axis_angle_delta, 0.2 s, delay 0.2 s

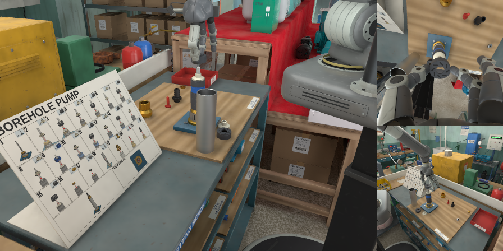R 481 145 285, 1 -3 -100, 50 -86 3, 46, tips 0 -36 176, 30 95 176, 0 34 178, -30 94 176. Base. Camera -238 860 546, 65 -60 -47, -68 -73 0

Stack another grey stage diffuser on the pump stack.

position: -0.1 0.1 -5.0; rotation: -0.73 -0.02 0.69 0.1; gripper: 3.2; thumb: 0.0 1.0 -0.3; index: 0.0 0.0 0.0; middle: 0.0 -1.6 -0.4; ring: 0.0 0.0 0.0
base: 0.0 0.0 0.0
